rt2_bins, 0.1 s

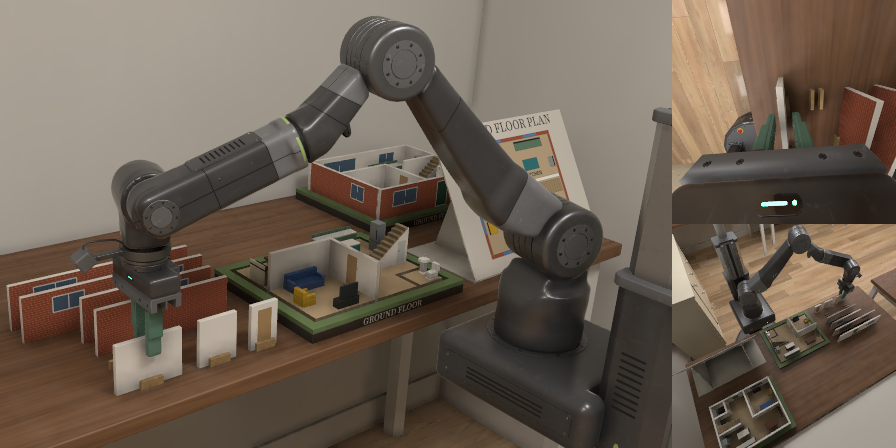R 302 596 868, 0 0 -100, 100 -1 0, 23. Base. Camera -667 1121 1460, 70 -63 -35, -65 -76 6

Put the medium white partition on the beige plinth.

0 128 128 128 128 128 128 254 128 128 128
